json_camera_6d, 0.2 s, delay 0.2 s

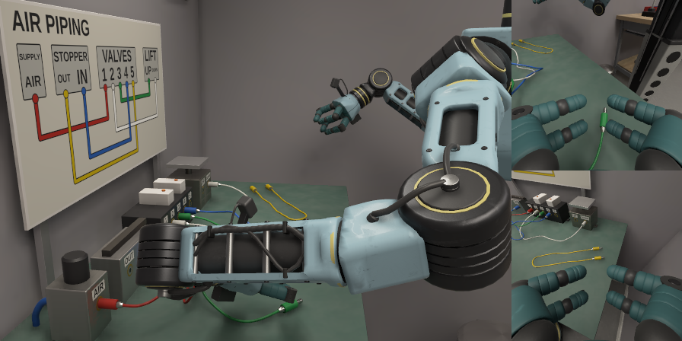R 175 -118 1283, -80 60 -3, -22 -25 94, 22, tips 19 -19 109, 19 19 109, -19 19 109, -19 -19 109. L 37 149 679, 62 23 75, 73 18 -66, 22, tips 19 19 109, 19 -19 109, -19 -19 109, -19 19 109. Base. Camera 380, 0 -97 -25
{"right": {"position": [0.175, -0.118, 1.283], "rotation": [-0.558, -0.762, -0.329, -0.220, -0.247, 0.944], "gripper": 0.022, "thumb": [0.019, -0.019, 0.109], "index": [0.019, 0.019, 0.109], "middle": [-0.019, 0.019, 0.109], "ring": [-0.019, -0.019, 0.109]}, "left": {"position": [0.037, 0.149, 0.679], "rotation": [0.285, -0.957, 0.057, 0.727, 0.177, -0.663], "gripper": 0.022, "thumb": [0.019, 0.019, 0.109], "index": [0.019, -0.019, 0.109], "middle": [-0.019, -0.019, 0.109], "ring": [-0.019, 0.019, 0.109]}, "base": [0.000, 0.000, 0.000]}

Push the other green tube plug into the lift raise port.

{"right": {"position": [0.176, -0.118, 1.283], "rotation": [-0.557, -0.762, -0.329, -0.220, -0.247, 0.944], "gripper": 0.022, "thumb": [0.019, -0.019, 0.109], "index": [0.019, 0.019, 0.109], "middle": [-0.019, 0.020, 0.109], "ring": [-0.019, -0.019, 0.109]}, "left": {"position": [0.049, 0.173, 0.678], "rotation": [0.317, -0.948, 0.013, 0.613, 0.194, -0.766], "gripper": 0.022, "thumb": [0.019, 0.019, 0.109], "index": [0.019, -0.019, 0.108], "middle": [-0.019, -0.019, 0.109], "ring": [-0.019, 0.019, 0.109]}, "base": [0.000, 0.000, 0.000]}
